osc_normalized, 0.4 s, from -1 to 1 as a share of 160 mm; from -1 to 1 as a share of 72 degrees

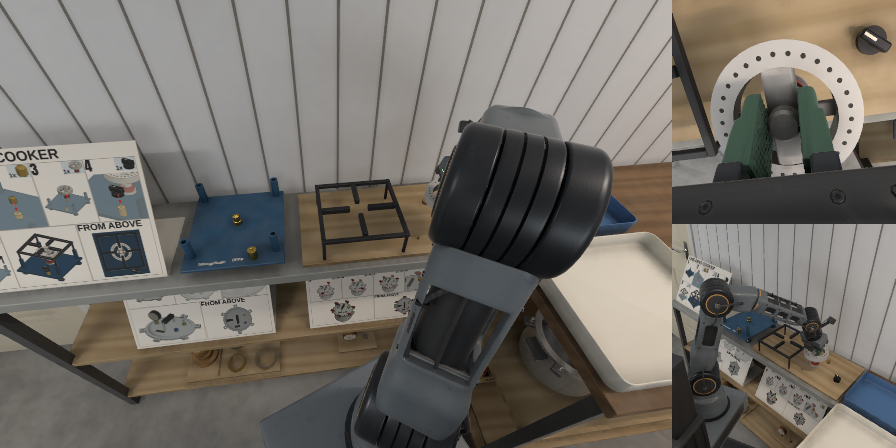R 368 -337 951, 36 -13 -92, -35 -94 0, 22. Base. Head -27 47. Camera 11 130 1408, 61 -31 -73, -45 -89 0

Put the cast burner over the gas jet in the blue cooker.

[0.067, 0.216, 0.248, 0.000, 0.000, 0.000, 1.00, 0.000, 0.000, 0.000, 0.000, 0.000]
